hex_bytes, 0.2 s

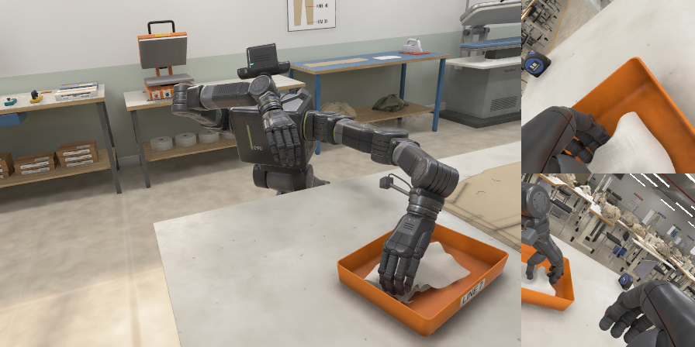R 58 355 908, 14 93 -34, 17 -36 -92, 36, tips 15 21 124, 21 72 126, 4 73 125, -13 74 121, -28 75 109. L 259 537 659, 4 100 -7, 76 2 65, 44, tips 15 -27 124, 21 -87 126, 4 -85 127, -12 -82 123, -26 -82 109. Camera 1407, -2 39 92, 100 6 0

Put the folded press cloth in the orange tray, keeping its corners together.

8008008008008008009E78008008008008008008008008008008008008008008008008008008008008007678008008008007F38007FF7C07F17FD78E7FB7F57EB7FE
